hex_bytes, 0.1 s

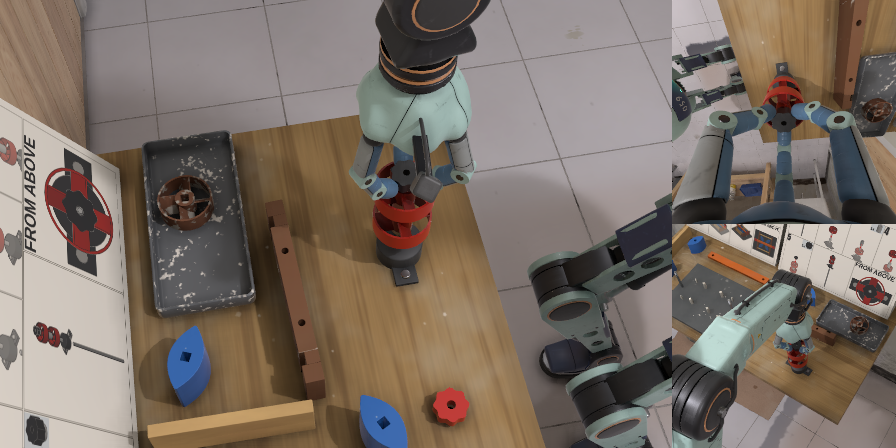R 57 680 457, 0 100 0, -89 0 45, 22, tips 0 -19 145, 17 9 146, -16 10 146. Base. Camera 1684, -1 86 51, 100 1 0

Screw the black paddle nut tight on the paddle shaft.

80080180D7FF801AA4F2E800800800800800800800800800800800800
